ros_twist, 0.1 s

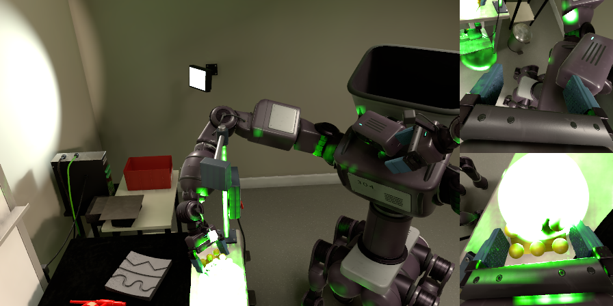R 693 -330 25, 2 54 -84, 100 -5 0, 94. L 398 69 432, -8 -79 -61, -93 -16 34, 94. Camera 1251 277 862, -65 -60 -48, -67 74 -3

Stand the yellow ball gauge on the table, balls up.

right_twist: {linear: {x: 0.000, y: -0.001, z: 0.000}, angular: {x: 0.00, y: 0.00, z: 0.00}}
right_gripper: {position: 0.054}
left_twist: {linear: {x: 0.000, y: 0.000, z: 0.000}, angular: {x: 0.00, y: 0.00, z: 0.00}}
left_gripper: {position: 0.094}
